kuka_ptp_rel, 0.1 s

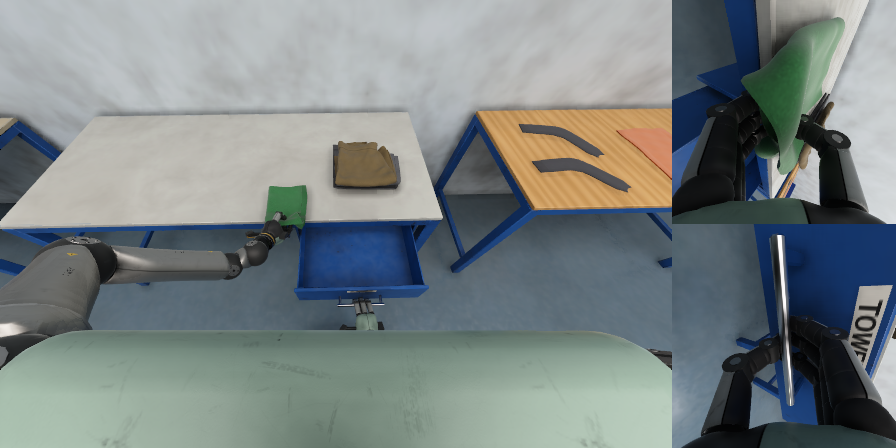R joints 12 17 -119 59 70 -36 66, 323 -95 649, 83 11 -54, 55 1 84, 0, tips 0 -3 142, 23 3 144, 0 8 147, -23 -1 142. L joints 51 45 -114 91 34 -36 -97, 598 204 825, 84 -17 -52, 53 1 85, 9, tips 0 8 143, 23 -18 147, 0 -18 147, -23 -18 147. Torso joints 851. Base. Head 0 58. Camera 124 0 1563, 53 0 -85, 0 -100 0

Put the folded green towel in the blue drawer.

L: PTP_REL {A1 0.33, A2 0.55, A3 0.17, A4 0.97, A5 -0.58, A6 -0.37, A7 -0.02}
L: GRIP(0.0)
